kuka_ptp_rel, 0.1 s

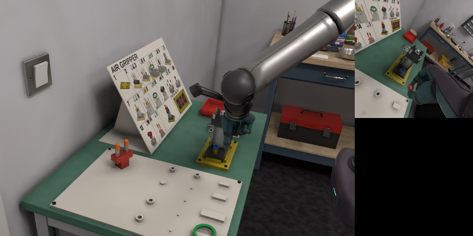R joints -2 24 31 103 -42 82 139, 448 77 113, 1 2 -100, -1 -100 -2, 6, tips 15 32 125, 16 62 126, 7 44 68, -10 42 61, -21 40 55. Torso joints 634. Base. Camera 344 881 588, 27 -85 -46, -94 -33 6

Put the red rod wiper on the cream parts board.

PTP_REL {A1 -1.50, A2 2.15, A3 -0.42, A4 0.32, A5 -0.69, A6 -1.19, A7 2.51}
GRIP(0.0)
